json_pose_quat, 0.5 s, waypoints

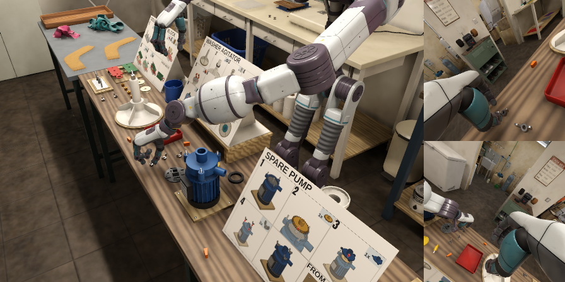R 618 -236 372, 0 0 -100, 100 0 0, 48, tips 21 24 153, 34 92 155, 9 92 154. L 845 -84 38, 8 -4 -100, -86 50 -9, 9, tips 22 -37 153, 23 -79 155, 9 -54 92. Base. Camera 1249 901 879, -47 -66 -59, -81 59 -2
{"right": {"position": [0.618, -0.236, 0.372], "rotation": [0.000, -0.707, -0.707, 0.000], "gripper": 0.048, "thumb": [0.021, 0.024, 0.153], "index": [0.034, 0.092, 0.155], "middle": [0.009, 0.092, 0.154]}, "left": {"position": [0.845, -0.084, 0.038], "rotation": [0.024, -0.498, 0.866, -0.038], "gripper": 0.009, "thumb": [0.022, -0.037, 0.153], "index": [0.023, -0.079, 0.155], "middle": [0.009, -0.054, 0.092]}, "base": [0.000, 0.000, 0.000]}

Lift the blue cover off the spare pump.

{"right": {"position": [0.618, -0.236, 0.373], "gripper": 0.049, "thumb": [0.022, 0.023, 0.154], "index": [0.034, 0.092, 0.154]}, "left": {"position": [0.843, -0.085, 0.175], "rotation": [0.019, -0.452, 0.891, -0.037], "middle": [0.009, -0.054, 0.093]}}
